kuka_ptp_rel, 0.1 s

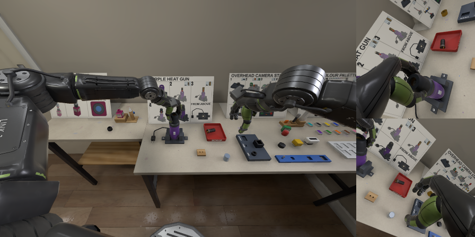R joints 104 45 -84 117 -106 81 -119, 471 -120 247, 0 0 -100, 98 21 0, 56, tips 15 11 124, 24 82 125, 7 82 125, -10 41 66, -21 39 59. L joints 112 44 -115 103 82 -46 36, 542 148 163, 1 0 -100, -88 47 -1, 35, tips 20 -22 124, 24 -73 126, 6 -70 125, -10 -42 56, -22 -42 51. Torso joints 353. Base. Camera 106 21 550, 73 17 -66, 23 -97 0

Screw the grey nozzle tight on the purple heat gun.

R: PTP_REL {A1 0.12, A2 0.00, A3 0.08, A4 -0.01, A5 0.14, A6 0.10, A7 -0.03}
R: GRIP(55.5)
L: PTP_REL {A1 0.26, A2 -0.05, A3 -0.34, A4 -0.98, A5 3.69, A6 0.72, A7 -5.06}
L: GRIP(19.1)
L: SET_thumb({thumb_x -1.1, thumb_y 0.8, thumb_z 0.0})
SET_torso({t1 -1.0})
